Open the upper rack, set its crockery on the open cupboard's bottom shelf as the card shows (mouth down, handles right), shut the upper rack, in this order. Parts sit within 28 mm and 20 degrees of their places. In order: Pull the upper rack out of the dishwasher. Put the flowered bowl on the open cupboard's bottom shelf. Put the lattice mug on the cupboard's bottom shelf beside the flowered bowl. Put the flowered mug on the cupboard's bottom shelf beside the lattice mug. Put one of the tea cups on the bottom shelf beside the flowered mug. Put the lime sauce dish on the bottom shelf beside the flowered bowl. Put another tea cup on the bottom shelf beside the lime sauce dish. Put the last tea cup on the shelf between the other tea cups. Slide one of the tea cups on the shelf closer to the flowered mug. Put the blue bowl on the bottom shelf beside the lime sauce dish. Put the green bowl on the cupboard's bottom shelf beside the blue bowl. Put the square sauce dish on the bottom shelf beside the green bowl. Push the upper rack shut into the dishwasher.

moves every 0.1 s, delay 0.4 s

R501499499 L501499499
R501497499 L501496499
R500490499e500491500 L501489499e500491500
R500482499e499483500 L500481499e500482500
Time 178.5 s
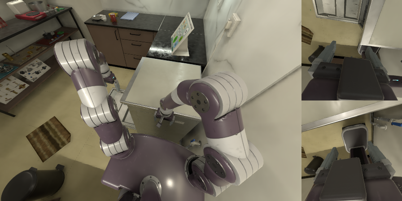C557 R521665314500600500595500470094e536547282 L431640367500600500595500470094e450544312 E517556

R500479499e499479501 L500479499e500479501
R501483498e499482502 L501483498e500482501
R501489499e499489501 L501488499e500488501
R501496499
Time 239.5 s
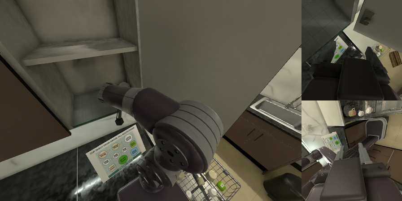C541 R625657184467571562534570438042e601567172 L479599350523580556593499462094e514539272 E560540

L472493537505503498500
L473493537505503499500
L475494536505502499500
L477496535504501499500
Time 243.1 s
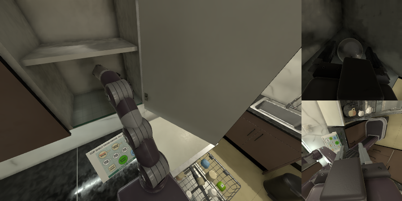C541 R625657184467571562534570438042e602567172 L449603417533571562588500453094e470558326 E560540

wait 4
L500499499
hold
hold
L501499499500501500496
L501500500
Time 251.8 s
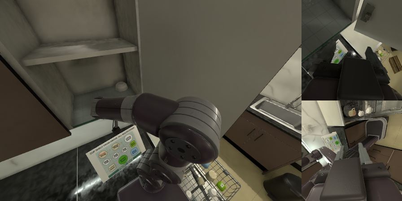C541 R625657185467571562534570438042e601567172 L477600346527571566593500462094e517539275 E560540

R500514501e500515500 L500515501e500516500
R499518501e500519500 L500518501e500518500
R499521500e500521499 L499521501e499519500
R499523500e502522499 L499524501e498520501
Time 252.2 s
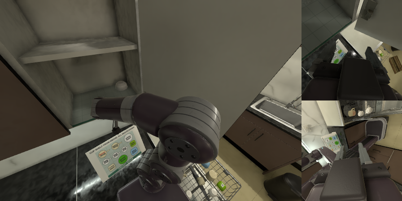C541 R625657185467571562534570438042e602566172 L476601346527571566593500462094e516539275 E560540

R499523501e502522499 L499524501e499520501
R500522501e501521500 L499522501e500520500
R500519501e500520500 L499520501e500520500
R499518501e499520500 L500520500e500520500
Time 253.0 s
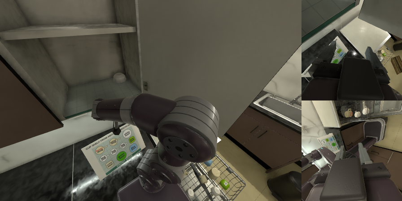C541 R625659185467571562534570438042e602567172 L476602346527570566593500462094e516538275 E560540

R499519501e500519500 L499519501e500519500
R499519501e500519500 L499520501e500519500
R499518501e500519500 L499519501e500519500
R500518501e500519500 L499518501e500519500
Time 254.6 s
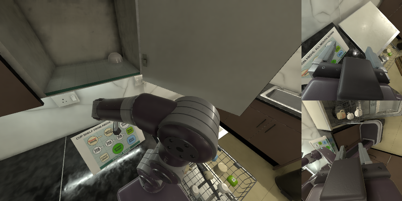C541 R625659184467571562534570438042e602566172 L477602346527571566593500462094e516538275 E560540

R500519500e500520500 L499520500e500520500
R499518500e499519500 L500519501e500520500
R499518501e500519500 L500519501e500520500
R499519501e500519500 L499520501e500520500
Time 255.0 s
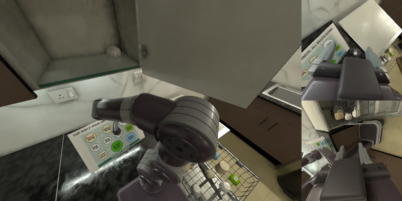C541 R625659185467571562534570438042e602567172 L476602346527571566593500462094e516538275 E560540

R500520501e500520500 L499520501e500520500
R500520500e500521500 L499520501e500520500
R500519500e500520500 L500520500e500520500
R499517501e499518500 L500519500e500519500
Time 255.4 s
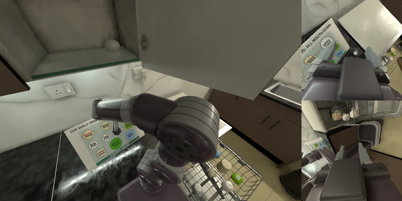C541 R625659185467571562534570438042e602566172 L477602346527571566593500462094e516538275 E560540

R499516501e499517501 L499517501e500519500
R500513500e498516501 L499513501e501520499
R499509500e498513501 L500510501e502516499
R499506501e499507501 L500506501e500508500
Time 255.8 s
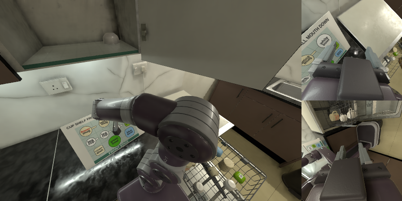C541 R625659184467571562534570438042e602567172 L477602346527571566593500462094e516538275 E560540

L499503501e499502500
hold
hold
L513507504498504498500
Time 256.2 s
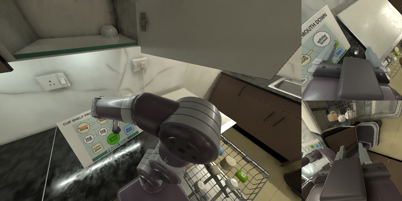C541 R625657184467571562534570438042e601566172 L477600346527571565593500462094e517539274 E560540

L529514509495508495500
L542519512494511493500
L552522512493514492500
L556522511492514493500
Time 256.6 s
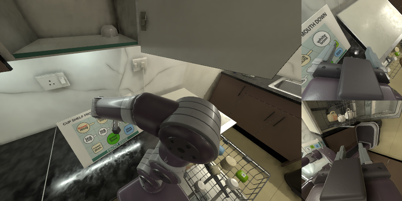C541 R625657185467571562534570438042e601567172 L477601346528571565592499461094e517539275 E560540

L558522509492514494500
L559521507492513494500
L558520505493512495500
L557519504494511497500
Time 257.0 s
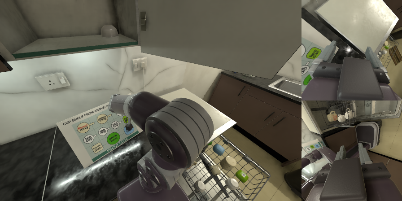C541 R625657185467571562534570438042e601567172 L498609351545573551583486446094e511539273 E560540

L558519502495509498500
L559519500496508499500
L557518499497506500500
L556518498497505501500
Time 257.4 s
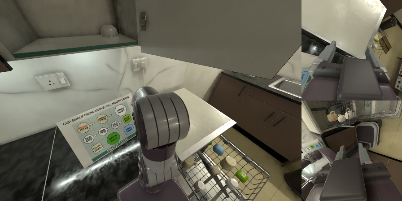C541 R625657185467571562534570438042e601567172 L524619354558575532570474434094e503538279 E560540

L557519496498504501500
L557519495500502502500
L556518494501500502500
L555518492502499502500
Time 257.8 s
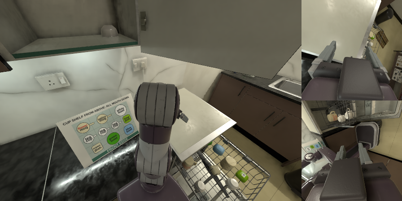C541 R625657185467571562534570438042e601567172 L550628355560577521563470429094e503539290 E560540

L555519490503499503500
L553519488504498503500
L553520486505497503500
L553520485506496503500
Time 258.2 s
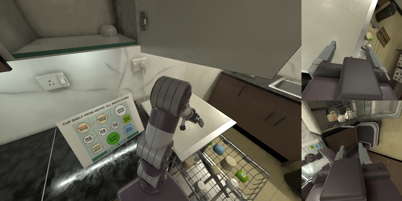C541 R625657185467571562534570438042e601567172 L576637352557580519563472428094e513541300 E560540

L552520484506495503500
L551521482507495502500
L550522481508494502500
L549524479509493501500
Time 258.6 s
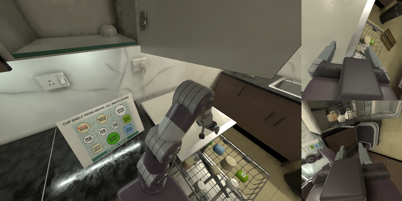C541 R625657185467571562534570438042e601567172 L600647347551582526568481429094e529547304 E560540

L548526479509494500500
L545528479509494499500
L543531479509494498500
L541536480509494496500
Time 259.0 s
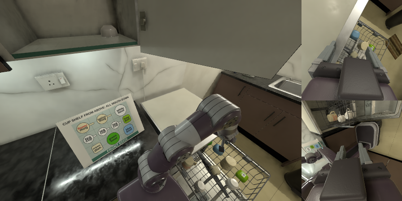C541 R625657184467571562534570438042e601567172 L622657338543581540575492434094e550558301 E560540

L538540481509494495500
L531541485508495495500
L524541488506497495500
L514538493504499495500
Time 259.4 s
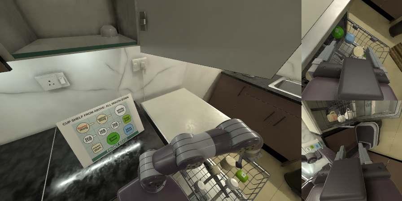C541 R624657185467571562534570438042e601566172 L642671329539575554581500442094e568577293 E560540

L506534497
L502526499501500498500
L500520500
L499511500
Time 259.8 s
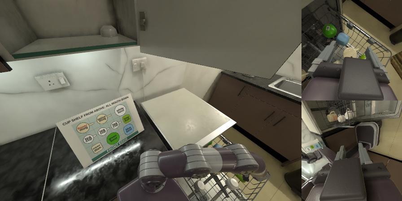C541 R624657185467571562534570438042e600566172 L654690323538566564585501448094e579603285 E560540

hold
hold
hold
hold
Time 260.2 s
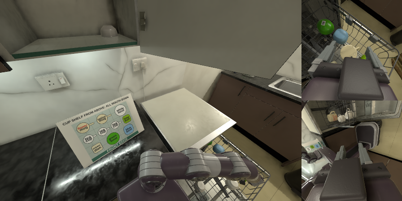C541 R624657185467571562534570438042e600566172 L656701322539565565586500448094e581617284 E560540

hold
L499498500
hold
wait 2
L498504500
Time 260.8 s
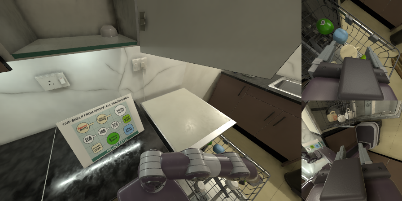C541 R624657185467571562534570438042e600566172 L656701322540565565585500448094e581618284 E560540

L498510501
L498515501
L497517501
L497518500
L499518500
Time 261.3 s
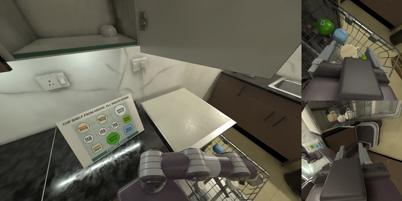C541 R624657185467571562534570438042e601566172 L655702322540565565586500448094e581618284 E560540

L499518500
L499517500
L499515500
L498512500
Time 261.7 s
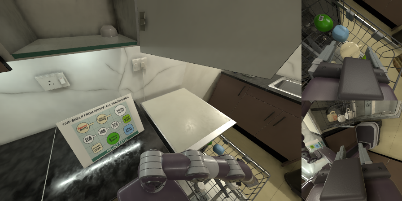C541 R624657185467571562534570438042e600566172 L655709323539565565586500448094e580626284 E560540

L499505500
L499501500
hold
hold
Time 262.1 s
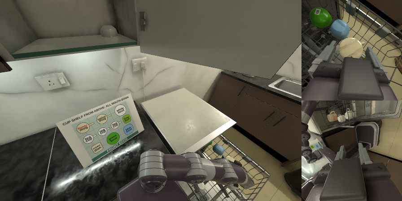C541 R624657185467571562534570438042e600566172 L655718323539565565586500448094e579636284 E560540

L499499501501501500460
L499499501501501500460
L499499500500500499460
L499499500500500499490
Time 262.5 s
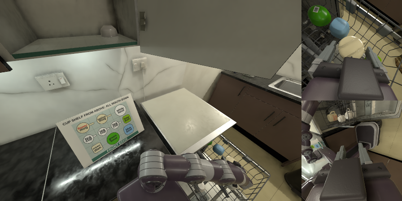C541 R624657185467571562534570438042e601566172 L655719322540565565586500448094e578638284 E560540

L499499500500500500490
L499499500500500500490
hold
hold
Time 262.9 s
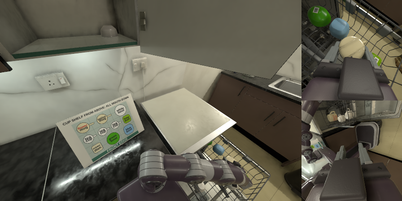C541 R624657185467571562534570438042e601566172 L655719323540564566585500448072e578638284 E560540

L499491500
L499483500
L499473500
L498466500
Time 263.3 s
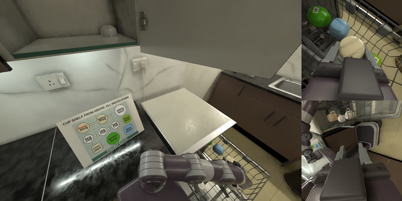C541 R624657185467571562534570438042e601567172 L655719323540564566585500448072e578638284 E560540

L499459501
L499456501
L497453501499499500500
L494452502498500500500
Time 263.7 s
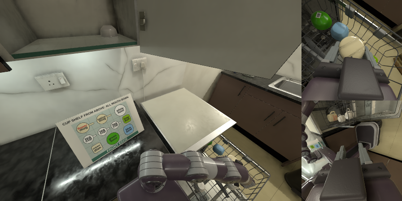C541 R624657185467571562534570438042e600566172 L655711322541564565585500447072e579630284 E560540

L487449505495501500500
L480449508492501499500
L473448512490502499500
L467449515489503499500
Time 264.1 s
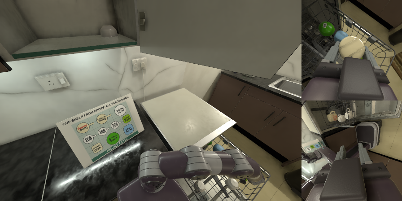C541 R624657185467571562534570438042e600566172 L654693322541565564585499447072e579611284 E560540

Re501502500 L464451517490503498500e465442518
L462453518490504497500
L460456519491504497500
L458457520492505497500
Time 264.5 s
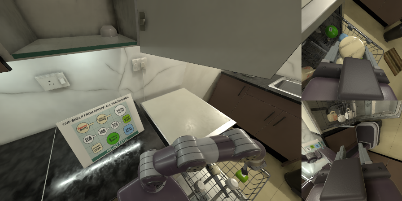C541 R624657185467571562534571438042e600566172 L645671326544572554582491444072e571585289 E560540

L456459520492505496500
L457462519493505496500
L467472515496503497500
L479485510498501498500
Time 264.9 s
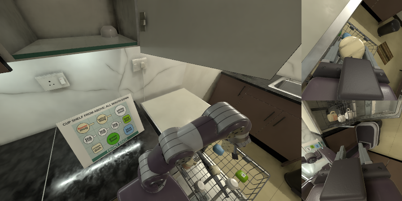C541 R624658184467571562534571438042e601567172 L628652334551577540578479440072e553561296 E560540

L484489507498501499500
L484488506498502499500
L483487507
L481486508498501499500
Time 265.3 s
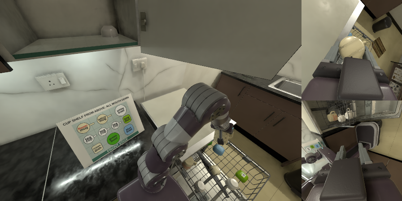C541 R625657184467571562534570438042e601567172 L613638341557577530572470438072e535547300 E560540

L470479512497502498500
L456472517497503498500
L448470519498502498500
L446470520499500498500
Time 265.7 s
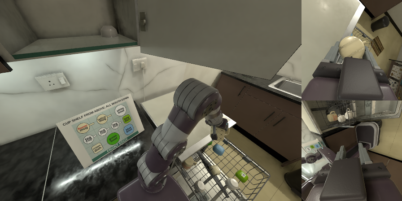C541 R625658184467571562534570438042e601567172 L605633343559576526570468436072e528544300 E560540

L446472519500499498500
L446473519
L445473517501497500500
L444473516501496500500
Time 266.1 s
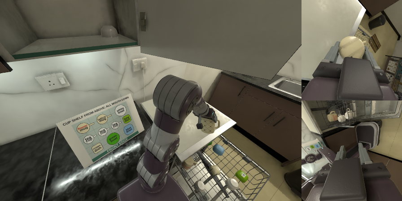C541 R625657184467571562534570438042e601567172 L586621350563575521566463435072e515539296 E560540

L444474515502495501500
L443474514502493502500
L442474512503492502500
L441473510503491502500
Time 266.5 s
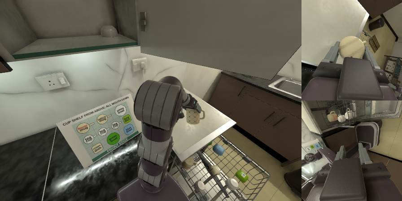C541 R625658184467571562534570438042e601567172 L562610358564574523567462437072e504537288 E560540

L442473507504490502500
L441473505504490503500
L441471503505489504500
L441471501506488504500
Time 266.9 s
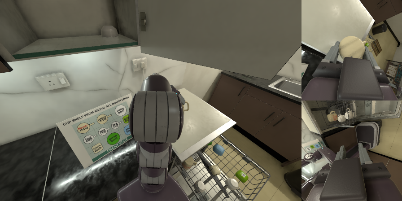C541 R625657184467571562534570438042e601567172 L537598363560574532574465442072e502537280 E560540

L442470498506487504500
L442469496507486505500
L442468494508485507500
L443468492508485507500
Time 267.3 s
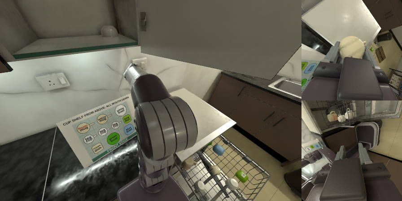C541 R625657184467571562534570438042e601567172 L511586364551573545583472453072e505538275 E560540

L444467490508485508500
L447467489508485509500
L455471489508487509500
L465477491506490507500
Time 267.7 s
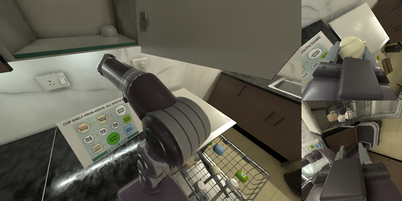C541 R625657185467571562534570438042e601567172 L486573362533571562594483469072e510538273 E560540

L479485495504493504500
hold
hold
hold
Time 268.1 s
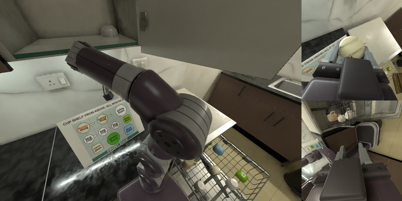C541 R625657185467571562534570438042e601567172 L465560356512566575599497487072e513538276 E560540

L499499500
B493495500
B481488500
B472482500
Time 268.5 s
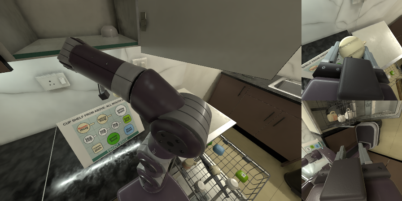C541 R625657185467571562534570438042e601567172 L462558355507564576600500491072e513539276 E560540

B470480500
B476484500
hold
hold
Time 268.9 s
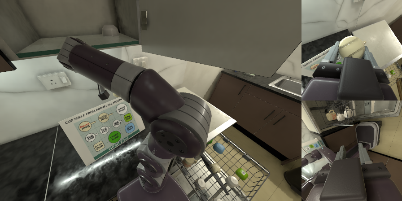C541 R624657184467571562534570438042e601567172 L461558355507565576600500491072e513538276 E560540

L505502511499500501500
hold
hold
L497498495
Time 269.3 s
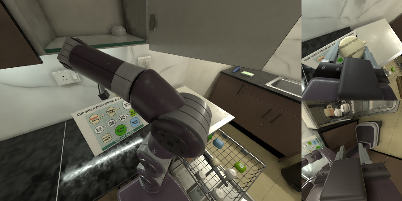C540 R626658186467571563535571438042e603567175 L462557356507564577600500491072e514539279 E560540

hold
hold
hold
hold
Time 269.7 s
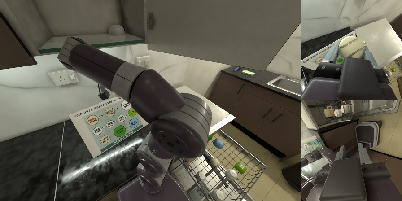C541 R625657185467571562534570438042e601567172 L462557355507564576600500491072e513539276 E560540

hold
R500498500 L499497500
R500494500e500495500 L500494500e500495500
R500490500e500490500 L500491500e501490500
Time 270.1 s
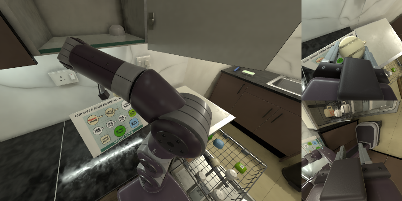C541 R625657184467571562534570438042e601567172 L462558355506564576600500491072e513539276 E560540

R499487500e500487500 L499488500e500486500
R499485501e500485500 L499484500e500484500
R500481501e501482500 L500480501e500482500
R500478500e500479500 L500478501e499480500
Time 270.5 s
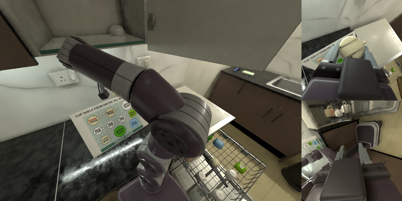C541 R625657184467571562534570438042e601568172 L462557355507564576600500491072e513539276 E560540

R500475500e499478501 L499475500e499479501
R500475500e498477501 L499475500e499479501
R499477500e499478500 L500477500e500480500
R499480501e500480500 L500479501e500481500
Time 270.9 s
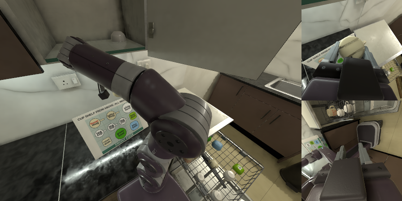C541 R625657185467571562534570438042e601568172 L462557355506564576600500491072e513540276 E560540

R500480501e500481500 L500479501e500480500
R500480500e500480500 L499480500e500480500
R500479500e500480500 L499479500e500480500
R500480500e500481500 L499480500e500480500
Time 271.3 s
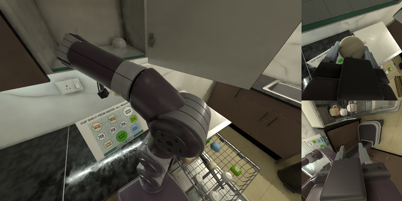C541 R625656184467571562534570438042e601567172 L462556355507564576600500491072e513540276 E560540

R500479500e500480500 L500479500e500480500
R499480501e500480500 L500479501e500480500
R499481501e500480500 L500480501e500480500
R500481500e501481500 L499481500e500480500
